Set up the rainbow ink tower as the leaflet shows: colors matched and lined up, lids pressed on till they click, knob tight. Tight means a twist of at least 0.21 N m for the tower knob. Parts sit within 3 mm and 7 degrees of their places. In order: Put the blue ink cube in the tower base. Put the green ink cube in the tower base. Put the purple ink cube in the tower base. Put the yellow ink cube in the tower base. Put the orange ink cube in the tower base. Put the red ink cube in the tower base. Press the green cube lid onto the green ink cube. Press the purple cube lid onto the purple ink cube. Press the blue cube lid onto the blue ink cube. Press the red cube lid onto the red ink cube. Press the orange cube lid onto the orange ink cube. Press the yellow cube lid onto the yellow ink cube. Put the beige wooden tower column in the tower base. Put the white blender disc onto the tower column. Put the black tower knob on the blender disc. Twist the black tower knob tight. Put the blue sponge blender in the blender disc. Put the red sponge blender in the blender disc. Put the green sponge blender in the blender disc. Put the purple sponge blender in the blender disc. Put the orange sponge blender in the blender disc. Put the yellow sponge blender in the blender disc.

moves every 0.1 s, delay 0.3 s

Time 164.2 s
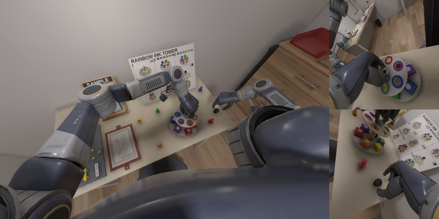C561 R586652338498600501403498522031t515515624i515578625m506543574r490540566l479539559e620582262 L530636316502600498422503562012t514472624i515434625m506455563r490458556l478459551e444580299 E485560

R497517498 L499512498t500501500i500501500
R497515499 L499509499t500501500i500498500
R499509499t500504500i500496500 L499503499t500502500i500497500
R499504498i500496500 L498501499t500503500i500497500
Rt500503500i500496500 Lt500508500i500494500m500501503r500501502l500501501
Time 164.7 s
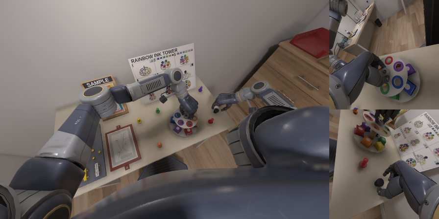C561 R585656338498600501403497522026t515518624i515574625m506543574r490540566l479539559e619585262 L530639316502600498422503562014t514473624i515433625m506455563r490458556l478459551e445581298 E485560

R500499499t500503500i500496500 L499501499t501509500i500495500m500501507r500503503l501503503
Rt500504500i500496500 Lt501509500i500497500m500502507r500501506l500502505
Ri500496500 L499501499t501506500m500500506r500501504
Rt500504500i500496500 Lt501505501m500500505r500500503l500500502
Rt499500500i500499500 L499499498t501503501r500500502l501500502
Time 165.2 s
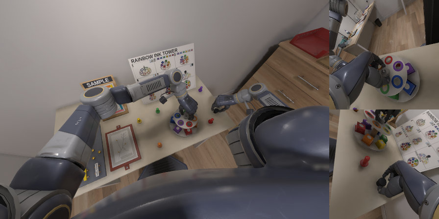C561 R585658338498600501403498522018t515523624i515569625m506543574r490540566l479539559e618586262 L530639316502600498422503562022t514478624i515426625m506456566r490459558l478460552e445582298 E485560

Rt500507499i501492498m500500499r500500499l500500499 L499492498r500500502e497493501
Rt501515496i502485495m500500497r500500497l500500497 L496483498500498500500m500500501r500500502
Rt502520494i503481493 L483477500500495500500t500498500r500500502l500500502
R499498499500499500500m500500497r500500497 L467478502500492499500t500497500r500500502
R497491499500498500500t501520494i502481494m500500497r500500497l501501498 L452483501500490499500t500497500e449496492
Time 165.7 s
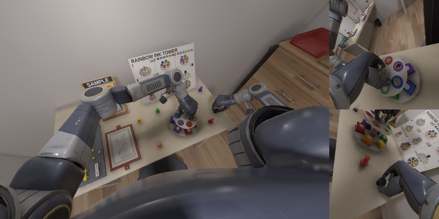C561 R585658338498600501403498522015t515525624i516566625m506543574r490540566l479539559e618586262 L530638316502600498422503562028t515484625i515426625m506457573r490460563l479461557e444581298 E485560

R494482498500497500500m500500497l501501498e504489502 L444489499500489500500l500500501e444497485
R485475493500493500500t502520494m500500497r500500497l501501498e505486501 L442493498500488500500e444500479
R474472488500489500500m500500497r500501497l500500498e505486502 L443495497499487500500e447502473
R465473489500486500500e503488509 L444497497499486500500e451502469
R459475491500483500500m500500497r500501497l500500498e501489518 L445497496500486500500e454502465
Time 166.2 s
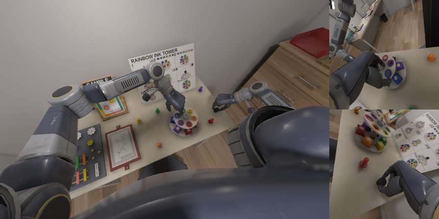C561 R584655338498600500402497520013t515527624i515565625m507544569r490540561l479540555e619584262 L510629316503600499413503549025t516481625i515426625m506457574r490460566l478461559e422578294 E485560

R457478492500482500500e500491523 L446496494500485500500e458501462
R459481491500482500500e498493524 L447495491499485500500e461500458
R460482488500482500500m500501498r500501499l500501499e497494524 L448494488499485500500e465499454
R460483485500482501500e496494525 L448494487499484500500e469499451
R460482482500482501500e495494526 L446495487500484500500e474499448
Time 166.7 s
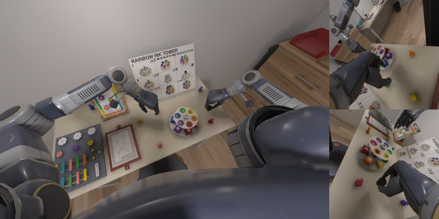C561 R566641333498600500400498492012t515527624i515565625m507544565r490541557l478541552e621577269 L480627314504600500403504524025t516481625i515426625m506457574r490460566l478461560e394579275 E485560

R461482481500483500500r500502499e493493527 L445495487500484501500e479498448
R464484481500484500500e492494527 L446494486499484500500e484497447
R467486482500486500500e491496526 L447493485499485500500e489497448
R473489485500490500500e491498522 L449494487500485500500e494497452
R480494488500493501500e492500517 L449495489500484500500e498497456
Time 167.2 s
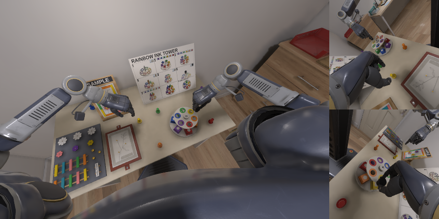C561 R544632324498600499409498459013t515527624i515565625m507545563r490542556l478542551e618573282 L451624308504600501400504493025t516481625i515426625m506457574r490460566l478461560e379578246 E485560

R487501492500495501500 L447495492500485501500e500497462
R493505495 L446496496500485501500e501496470
R498505497 L447500504500485500500e501497484
L449505514500486500500
L454509524500487500500
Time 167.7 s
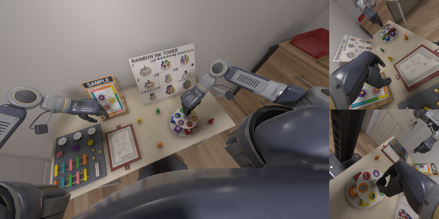C561 R531628317498600499418498443013t515527624i515565625m507545563r490543556l478542551e614572293 L422621301505600502407505464025t516481625i515426625m506457574r490460566l478461560e377577220 E485560

L461513532500487500500
L467517537500487501500e499503528
L471520540500488501500e500502533
Rt501519494 L475522542500491501500e503505539
L479524542501493501500e505506544
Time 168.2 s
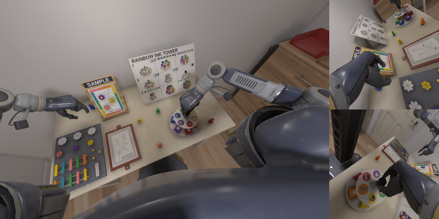C561 R530629317498600499418498442013t515527624i515565625m507545563r490543556l478542551e614573293 L395624310505600503420506440025t516481625i515426625m506457574r490460566l478461560e377578220 E485560

L483525539e508506545
L486526534e512506543
L491525525
L496522516
L499517508
